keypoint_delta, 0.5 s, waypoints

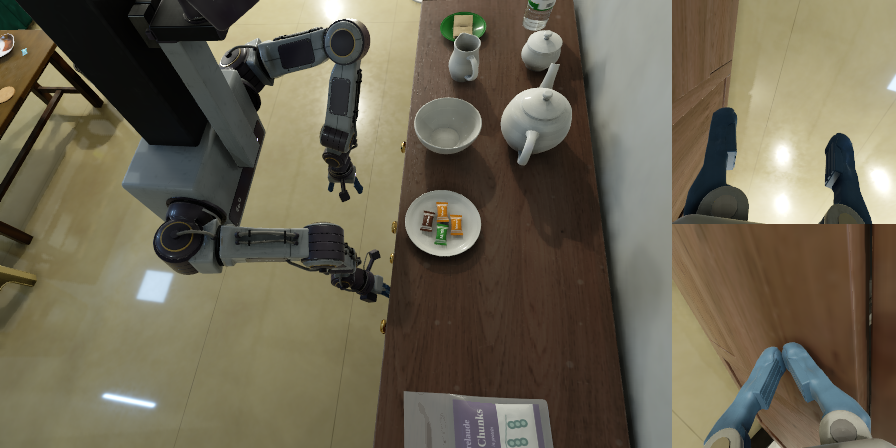R -3 1110 310, 68 73 -11, 72 -69 -12, 0. L -115 990 598, 0 100 0, -99 0 16, 72. Base. Camera 1605, -13 89 43, 99 14 0

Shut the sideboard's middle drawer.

R514498498498503500504497499 L502500500500499499500499499 B500500500
